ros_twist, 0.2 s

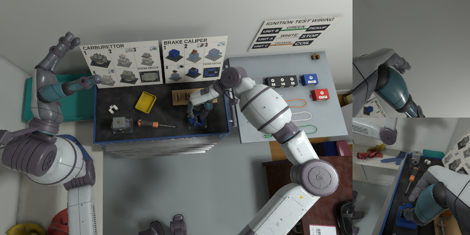R 673 -344 104, -39 16 -91, 34 94 2, 10, tips 22 37 154, 23 81 155, 9 55 90. L 758 -32 609, 34 -93 17, -94 -32 14, 119, tips 21 14 152, 30 -130 154, 6 -130 154. Base. Camera 443 -180 1077, 24 -7 -97, -26 -96 0

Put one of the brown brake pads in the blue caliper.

right_twist: {linear: {x: 0.056, y: 0.002, z: 0.045}, angular: {x: -0.16, y: -0.59, z: 0.04}}
right_gripper: {position: 0.019}
right_thumb: {thumb_x: 0.001, thumb_y: -0.002, thumb_z: 0.001}
right_index: {index_x: 0.000, index_y: 0.000, index_z: 0.000}
right_middle: {middle_x: 0.000, middle_y: -0.001, middle_z: 0.006}
left_twist: {linear: {x: 0.000, y: 0.000, z: 0.000}, angular: {x: 0.00, y: 0.00, z: 0.00}}
left_gripper: {position: 0.119}
left_thumb: {thumb_x: 0.000, thumb_y: 0.000, thumb_z: 0.000}
left_index: {index_x: 0.000, index_y: 0.000, index_z: 0.000}
left_middle: {middle_x: 0.000, middle_y: 0.000, middle_z: 0.000}
cmd_vel: {linear: {x: 0.000, y: 0.000}, angular: {z: 0.00}}
